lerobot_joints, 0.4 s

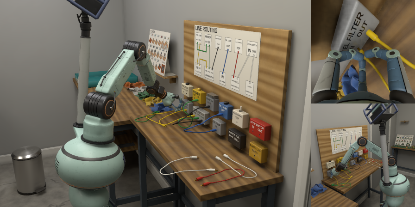R joints -42 42 96 -99 33 -53, 560 364 43, 74 2 -67, -67 -1 -74, 6, tips 0 -7 129, 12 5 134, -12 4 134. Torso joints 280. Base. Camera -288 -1510 714, 33 90 -29, 94 -35 -2
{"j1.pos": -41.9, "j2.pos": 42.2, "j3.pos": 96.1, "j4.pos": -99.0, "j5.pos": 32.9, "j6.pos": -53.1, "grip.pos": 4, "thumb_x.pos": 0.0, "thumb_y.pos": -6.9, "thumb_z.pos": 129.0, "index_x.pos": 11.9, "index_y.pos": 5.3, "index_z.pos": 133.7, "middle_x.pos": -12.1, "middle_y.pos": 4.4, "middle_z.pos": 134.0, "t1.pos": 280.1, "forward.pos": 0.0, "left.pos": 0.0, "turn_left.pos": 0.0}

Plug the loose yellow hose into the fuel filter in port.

{"j1.pos": -42.2, "j2.pos": 42.5, "j3.pos": 96.6, "j4.pos": -102.7, "j5.pos": 35.1, "j6.pos": -49.2, "grip.pos": 0, "thumb_x.pos": 0.0, "thumb_y.pos": -8.9, "thumb_z.pos": 131.1, "index_x.pos": 7.9, "index_y.pos": 4.5, "index_z.pos": 131.7, "middle_x.pos": -7.1, "middle_y.pos": 3.6, "middle_z.pos": 131.0, "t1.pos": 280.1, "forward.pos": 0.3, "left.pos": 0.0, "turn_left.pos": 0.0}
